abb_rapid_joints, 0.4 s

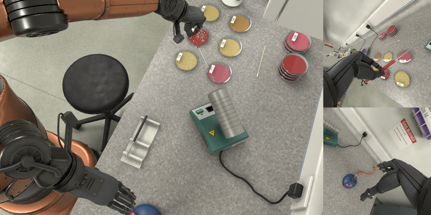R joints -18 33 17 98 -68 46 72, 526 22 357, 0 0 -100, 100 0 0, 81, tips 13 -10 103, 18 89 104, 3 90 105, -11 90 102. L joints -7 53 -69 86 59 21 -27, 514 543 227, -1 3 -100, -63 -78 -2, 0, tips 13 -32 105, 13 -48 106, 5 -37 56, -9 -35 50. Torso joints 281. Camera 648 -16 967, -15 37 -92, 91 40 1
T_ROB_R: MoveAbsJ [-17.8,32.7,17.1,97.9,-67.7,46.1,71.8], vmax, fine, tool0;
T_ROB_R: g_MoveTo 80.6;
T_ROB_R: Set_thumb [12.5,-10.3,103.3];
T_ROB_R: Set_index [17.8,89.0,104.3];
T_ROB_R: Set_middle [3.3,89.5,105.3];
T_ROB_R: Set_ring [-10.6,89.9,102.2];
T_ROB_L: MoveAbsJ [-7.1,53.5,-69.2,85.9,58.9,21.1,-26.7], vmax, fine, tool0;
T_ROB_L: g_MoveTo 0.0;
T_ROB_L: Set_thumb [12.9,-31.5,105.1];
T_ROB_L: Set_index [13.3,-47.7,105.9];
T_ROB_L: Set_middle [5.4,-36.6,56.1];
T_ROB_L: Set_ring [-8.6,-35.0,49.6];
Set_torso [280.8];

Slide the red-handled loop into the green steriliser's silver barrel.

T_ROB_L: MoveAbsJ [-9.1,56.6,-70.2,84.5,58.7,21.4,-22.4], vmax, fine, tool0;
T_ROB_L: Set_thumb [13.5,-39.2,102.7];
T_ROB_L: Set_index [14.3,-40.0,103.5];
T_ROB_L: Set_middle [5.3,-36.5,55.9];
T_ROB_L: Set_ring [-8.6,-35.1,49.5];
